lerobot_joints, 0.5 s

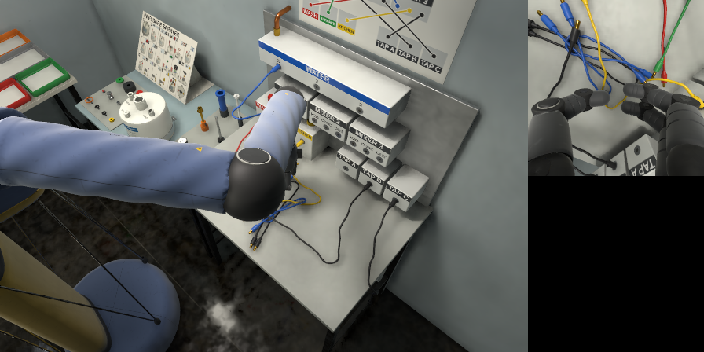R joints 80 51 -106 93 -63 -9 87, 766 -396 920, 7 1 -100, 72 69 6, 18, tips 0 -21 158, 15 20 160, -15 20 160. Torso joints 925. Base. Camera 254 -969 1961, 35 49 -80, 76 -64 -6
{"j1.pos": 80.2, "j2.pos": 51.2, "j3.pos": -106.3, "j4.pos": 92.7, "j5.pos": -63.0, "j6.pos": -9.5, "j7.pos": 86.7, "grip.pos": 12, "thumb_x.pos": 0.0, "thumb_y.pos": -20.9, "thumb_z.pos": 158.3, "index_x.pos": 15.2, "index_y.pos": 19.6, "index_z.pos": 160.2, "middle_x.pos": -15.2, "middle_y.pos": 19.5, "middle_z.pos": 160.0, "t1.pos": 924.9, "forward.pos": 0.0, "left.pos": 0.0, "turn_left.pos": 0.0}

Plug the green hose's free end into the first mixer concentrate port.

{"j1.pos": 76.1, "j2.pos": 48.5, "j3.pos": -104.0, "j4.pos": 92.3, "j5.pos": -60.6, "j6.pos": -10.5, "j7.pos": 105.0, "grip.pos": 12, "thumb_x.pos": 0.0, "thumb_y.pos": -20.6, "thumb_z.pos": 158.3, "index_x.pos": 15.2, "index_y.pos": 19.9, "index_z.pos": 160.4, "middle_x.pos": -15.2, "middle_y.pos": 20.1, "middle_z.pos": 160.2, "t1.pos": 924.7, "forward.pos": 0.0, "left.pos": 0.0, "turn_left.pos": 0.0}
